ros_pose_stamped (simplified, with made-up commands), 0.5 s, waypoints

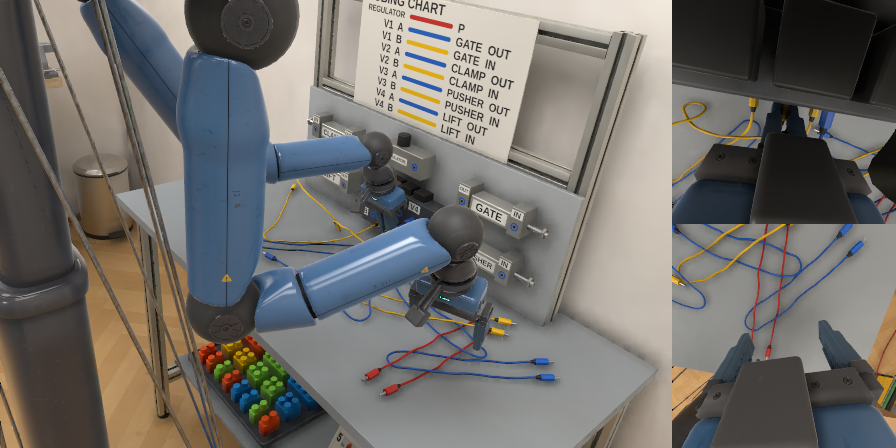R 402 -319 130, 32 12 -94, 35 -94 0, 94. L 634 47 70, 34 0 -94, 1 -100 0, 12. Base. Camera -240 -741 702, 59 65 -48, 77 -64 8
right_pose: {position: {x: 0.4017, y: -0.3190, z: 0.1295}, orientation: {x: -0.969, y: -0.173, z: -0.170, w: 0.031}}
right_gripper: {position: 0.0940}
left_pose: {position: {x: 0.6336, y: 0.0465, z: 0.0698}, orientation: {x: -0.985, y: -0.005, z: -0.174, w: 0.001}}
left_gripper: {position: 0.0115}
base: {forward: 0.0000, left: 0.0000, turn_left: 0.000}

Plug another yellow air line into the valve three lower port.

right_pose: {position: {x: 0.4016, y: -0.3189, z: 0.1297}, orientation: {x: -0.969, y: -0.173, z: -0.171, w: 0.031}}
left_pose: {position: {x: 0.6374, y: 0.0466, z: 0.0695}, orientation: {x: -0.985, y: -0.005, z: -0.175, w: 0.001}}
left_gripper: {position: 0.0000}
